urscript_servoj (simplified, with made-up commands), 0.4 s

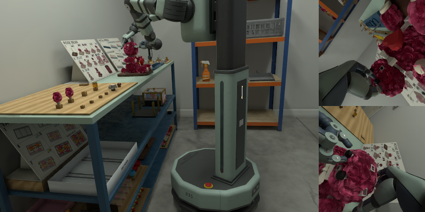R joints 105 -3 33 35 -1 -48 -78, 687 4 970, 24 -4 -97, 18 98 1, 60, tips 12 -10 103, 13 88 104, 5 36 63, -8 34 55. L joints 108 2 37 107 -8 86 -132, 584 12 975, 90 44 0, -44 90 -4, 13, tips 13 -21 104, 13 -57 105, 5 -37 62, -8 -33 55. Torso joints 712. Base. Camera -654 1120 1026, 66 -69 -28, -73 -68 -7
right: servoj([1.8341, -0.0510, 0.5820, 0.6149, -0.0226, -0.8377, -1.3582])
right: rq_move(65)
right: set_thumb([0.012, -0.010, 0.103])
right: set_index([0.013, 0.088, 0.104])
right: set_middle([0.005, 0.036, 0.063])
right: set_ring([-0.008, 0.034, 0.055])
left: servoj([1.8907, 0.0364, 0.6445, 1.8690, -0.1463, 1.4983, -2.3090])
left: rq_move(215)
left: set_thumb([0.013, -0.021, 0.104])
left: set_index([0.013, -0.057, 0.105])
left: set_middle([0.005, -0.037, 0.062])
left: set_ring([-0.008, -0.033, 0.055])
set_torso([0.712])
set_base([0.000, 0.000, 0.0000])

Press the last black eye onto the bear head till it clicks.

right: servoj([1.8328, -0.0516, 0.5821, 0.6125, -0.0226, -0.8389, -1.3582])
right: rq_move(66)
right: set_index([0.013, 0.089, 0.104])
left: servoj([1.8899, 0.0368, 0.6426, 1.8607, -0.1458, 1.4898, -2.3065])
left: rq_move(223)
left: set_thumb([0.013, -0.025, 0.104])
left: set_index([0.013, -0.055, 0.105])
set_base([0.000, 0.000, 0.0001])
